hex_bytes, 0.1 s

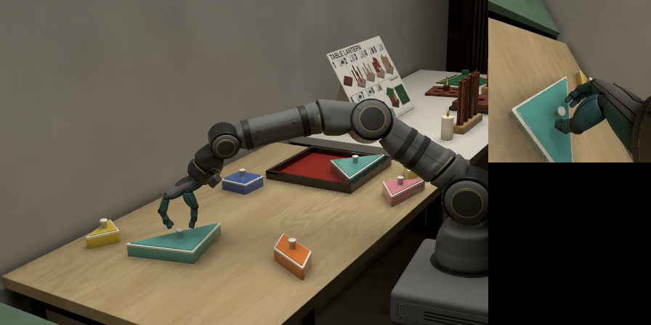R -169 630 1496, 0 100 0, -99 0 15, 36, tips 12 15 104, 18 64 105, 3 64 105. Base. Camera 1497, -1 31 95, 100 4 0

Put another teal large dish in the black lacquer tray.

80680A82B8008008008D4800800800800800800800800800800800800
